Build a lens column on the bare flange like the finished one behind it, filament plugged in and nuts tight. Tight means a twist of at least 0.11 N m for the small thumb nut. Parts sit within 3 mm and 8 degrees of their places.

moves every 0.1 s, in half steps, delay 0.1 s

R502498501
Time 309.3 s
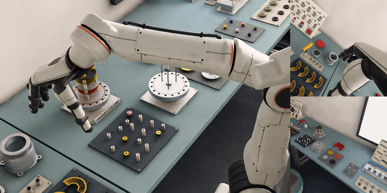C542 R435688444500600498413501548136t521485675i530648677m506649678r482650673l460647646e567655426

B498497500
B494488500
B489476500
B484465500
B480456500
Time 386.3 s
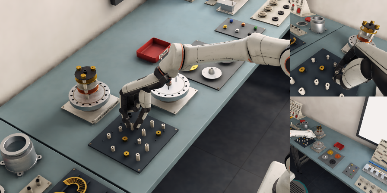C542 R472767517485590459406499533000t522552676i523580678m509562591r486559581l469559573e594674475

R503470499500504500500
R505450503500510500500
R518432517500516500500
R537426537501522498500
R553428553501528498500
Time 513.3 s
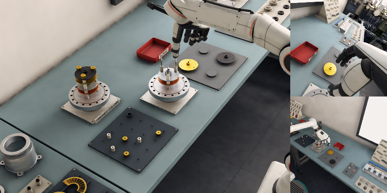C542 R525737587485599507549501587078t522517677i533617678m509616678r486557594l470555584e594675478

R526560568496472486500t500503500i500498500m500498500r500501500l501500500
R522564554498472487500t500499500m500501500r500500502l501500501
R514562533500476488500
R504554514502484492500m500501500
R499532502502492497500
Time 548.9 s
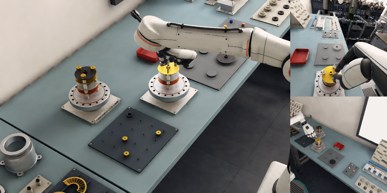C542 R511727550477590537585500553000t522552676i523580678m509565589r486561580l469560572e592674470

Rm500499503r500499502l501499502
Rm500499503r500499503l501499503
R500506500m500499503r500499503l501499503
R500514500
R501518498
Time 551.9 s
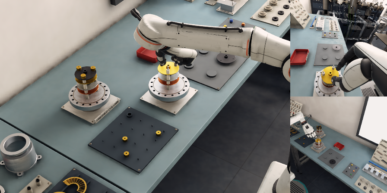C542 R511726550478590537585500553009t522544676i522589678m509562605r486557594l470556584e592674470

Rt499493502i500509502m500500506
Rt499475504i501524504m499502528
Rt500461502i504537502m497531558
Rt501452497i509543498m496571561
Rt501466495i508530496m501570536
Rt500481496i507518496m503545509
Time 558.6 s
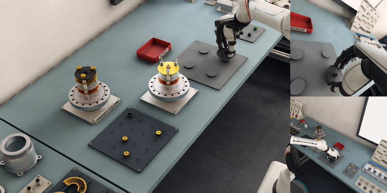C542 R567756612499600499475500597052t520527676i534598678m509603677r486559582l469559574e606674481

R428434441500476500500r499502498
R422444435499474502500
R421448432497474501500
R425448434497474501500
R425444437499474502500
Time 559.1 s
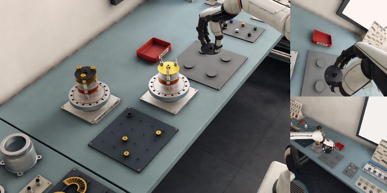C542 R546740596500600500453500588052t520527676i534598678m509603677r486560579l469559572e607672471

R427444438499474502500
R424444436497474501500
R424450436497474501500
R422460435498474503500
R418466433498474503500
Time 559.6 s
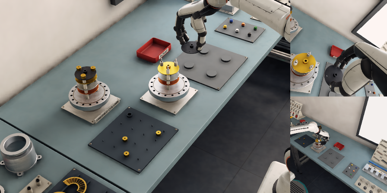C542 R525726578500600500433500574052t520527676i534598678m509603677r486560579l469559572e608672467

R416478429497474501500
R416490429497476501500
R437512446499480502500
R465526469498486503500
R487522486496492502500
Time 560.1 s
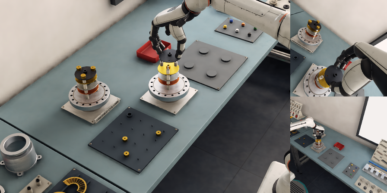C542 R505724561501600500419501558052t520527676i534598678m509603677r486560579l469559572e606672467

hold
hold
hold
hold
hold
hold
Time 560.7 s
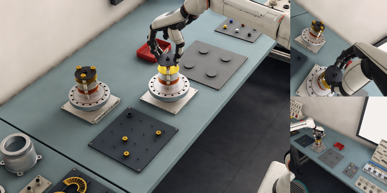C542 R504726560500600498418501557052t520527676i534598678m509603677r486560579l469559572e606672468

R502498501
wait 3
R503504502500502500500
R504510505500504500500
R502512504
R500512500
R499508497
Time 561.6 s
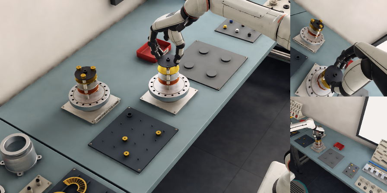C542 R505728561500600498419501558052t520527676i534598678m509603677r486560579l469559572e606672468

hold
hold
R501508498
R501516498r500501500
Rt503519496i499493498m500494498r500499502l501499502
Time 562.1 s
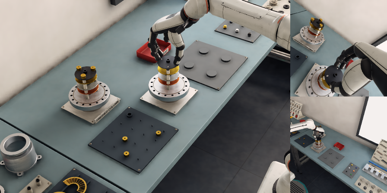C542 R505730561500600498419501558052t520527676i534598678m509603677r486560579l469559572e606672468

Rt502504500i500505500m500503500r500498509l501498504
R501494498t501494500i500514500m500509500r500498508l501497510
R501494498t501491500i500515500m500510500l501498506
Ri500509500m500506501r500499507l500499507
R503498499t500497500r500500503l500500503
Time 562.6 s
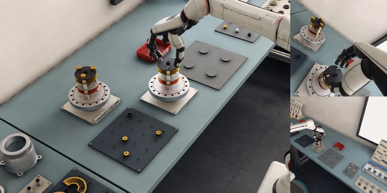C542 R505731561500600498419501558067t521523676i534611678m509612677r486558588l470556581e606672468

Rr500500503l500500503
Rr500500502
R502494501r500499502
R500472500
R500454500
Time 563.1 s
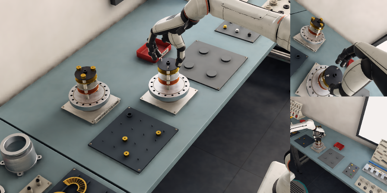C542 R505730561500600498419501558072t521520676i534613678m509613678r486557594l469556585e606672468

R500464500
hold
hold
R501500498
hold
Rt501496501i499505501m500493497
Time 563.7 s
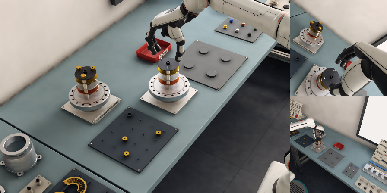C542 R504725561500600498419501558072t521520676i534613678m509613678r486557594l469556585e605672468

Rt500485502i495517502m498470482
Rt500474501i493525501m499454456
Rt500476499i492523498m501462445
Rt501481496i493516496m502482456
Rt500490497m501498477
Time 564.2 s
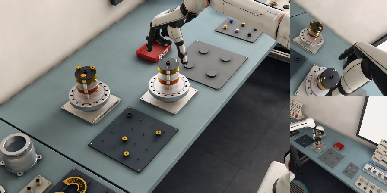C542 R504725561500600498419501558090t521492677i525642678m508563623r486557594l469556585e605672468

Rm500500489
Rm500500494
hold
hold
hold
R498480483502508501500t500508502i499491502
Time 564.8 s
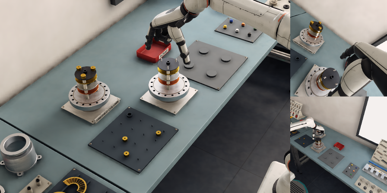C542 R504725561500600498419501558100t521484675i522648676m509562605r486557594l469556585e605672468

R495466460502516501500t500514502i499486502
R489482427500522500500t501516501i500484501
R485516404498526499500t500512500i500488500
R485546402500528500500t500510500i500489500
R487562410500528500500t500512500i500488500
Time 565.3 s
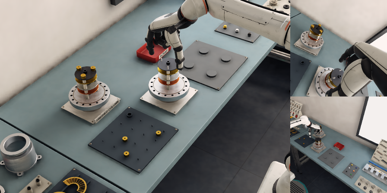C542 R503723548499600498429501570072t522502677i521629678m509562605r486557594l469556585e612672462

R487568414498528499500t500512500i500488500
R484566410498528499500t500511500i500489500
R484564410498528499500t500510500i500488500
R486568416498528499500t500510500i500488500
R489576422498530499500t500509500i500488500
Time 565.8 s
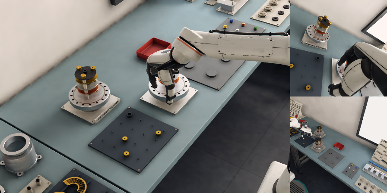C542 R500740523498600500451499587045t521519677i521610678m509562605r486557594l469556585e618672460

R489584430498528499500t500510500i500487500
R493580455497522498500t500510500i500489500
R498568478497516498500t500511500i500494500
R501538494t500502499i500496499
R501512498497502501500t500510498i501487497m500500497r500501497l501500498
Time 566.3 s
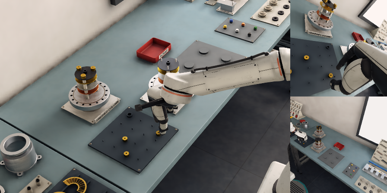C542 R498761508499600500472500596021t521535677i522593678m509562605r486557594l469556585e611672463

Rt500503500i500499500m500500501r500501500l501500500
Rm500500501r500500501
R502500501t500499500i499503500
R498510503t500501500i499502500
R495522504
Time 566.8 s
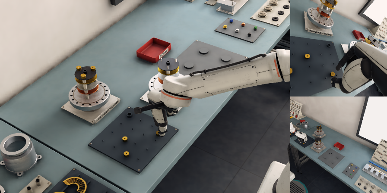C542 R498762508499600499473500596014t521540676i522590678m509562605r486557594l470556585e610672463

R497524501
R499518497t500502500i500499500
R501510498t500504500i500497500
R501506498i500497500
Rt499504500i500497500
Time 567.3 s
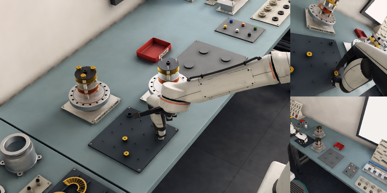C542 R497768508499600499473501596011t522543676i522589678m509562605r486557594l470556585e608672463

Rt499503500i500496500
Rt500503500
Rt500503500i500496500
Rt500504500i500501500
Rt500502499i500498499r500500499
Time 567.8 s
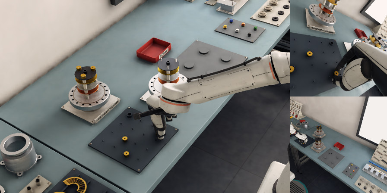C542 R497768508499600499473501596004t521547676i522585678m509562605r486557594l470556585e608672463

Rt501505498i501494498m500500497r500500497l500500497
R502496501t501508497i501490497m500499495r500500496l501500496
R503488502t501508498m500500495r500500496
R504466505i501492498m500500495r500500496l501501496
R503446511m500500496r500500496
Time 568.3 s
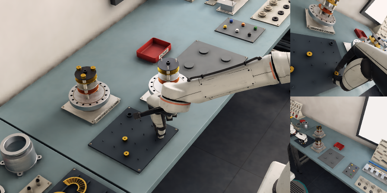C542 R497767508499600499473501596002t521549676i522583677m509562602r486557590l470556581e608672463

R504430534i501493498m500500496r500501496l500501497
R509426558t501509498m500500496r500501496l500501497
R513428574m500500496r500501496l500501497
R514434577m500500496r500501496l500501497
R508436578m500500496r499501497l500501497
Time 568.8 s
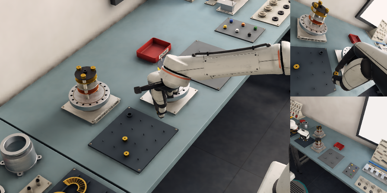C542 R499750519499600498473501596002t521548676i522582678m509562594r486558583l470558576e612672462

R505436581
R503436584m500501497r499502498
R504436585
R508436587
R510442584
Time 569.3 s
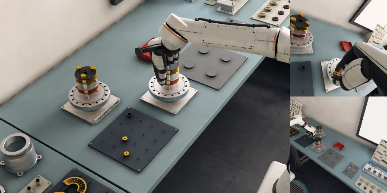C542 R500734539499600498473502596003t521549676i522583678m509563590r486559580l469559573e606672465

R511456589
R515474591
R513504567
R506526538
R502524513
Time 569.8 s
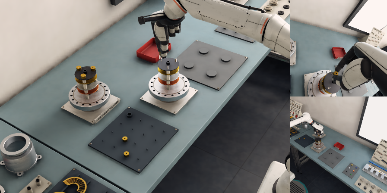C542 R503723564499600498473502596003t521549676i522583678m509564589r486560580l469559573e599673471

R502508501
hold
hold
R498506499
R497512498
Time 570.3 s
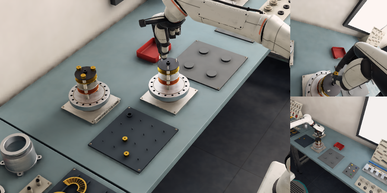C542 R503727566499600499473501596003t521549676i522583678m509564589r486560580l469559573e599673471

R498516499
R500512500
R500506500
hold
R503500499
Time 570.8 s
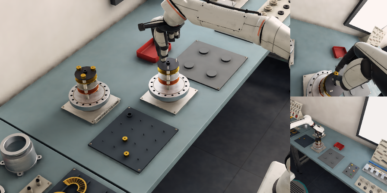C542 R502730566499600499473501596003t521549676i522583678m509564589r486560580l469559573e598673472

hold
hold
R502506501
R501512498500506500500
R501510498500528500500t502509498r500501499
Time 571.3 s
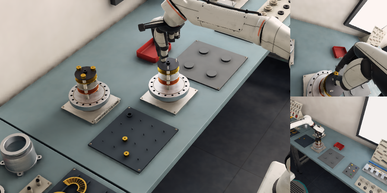C542 R502731566499600499473501596003t521549676i522583678m509564589r486560580l469559573e598673472

R501506498500554500500
R501504498501566498500
R501504498499568497500
R500504500499568497500
R500504500499564497500
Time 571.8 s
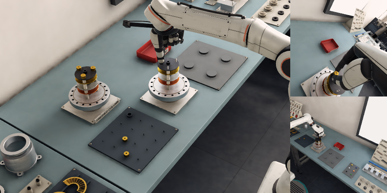C542 R503731565497600500519500598003t521549676i523583678m509564589r486561579l469559572e589676476

R500504500499540497500
hold
hold
R502504501498500499500
hold
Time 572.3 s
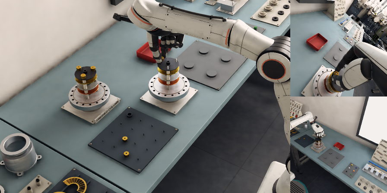C542 R504731564498600501547500588003t521549677i523582678m509564589r486561579l469559572e580679480

R502502501t503507498i501495499
R502500501t501502499i500498499
R502496501t500499500i500501500
Rt500499500
R497496501
